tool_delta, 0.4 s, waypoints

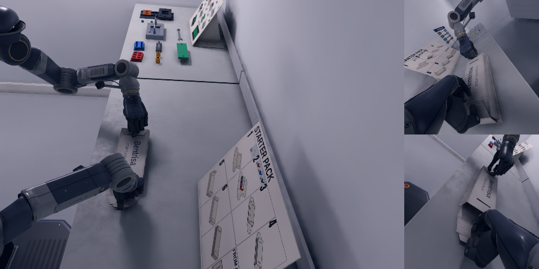R -155 782 639, -1 99 -14, 7 14 99, 5, tips 17 32 106, 18 62 108, 7 44 74, -10 40 66, -21 39 60. L -177 750 926, 7 98 -19, -34 20 92, 11, tips 18 -29 105, 18 -66 108, 6 -43 74, -10 -41 66, -22 -39 60. Base. Camera 1634, 6 61 79, 99 -10 0

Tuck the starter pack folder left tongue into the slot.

R501498509502500500503t500500500i499505504m499500500r500500500l500501499 L491512485518503506501t500501502i500501500m500500499r500500499l500500500 B500500500
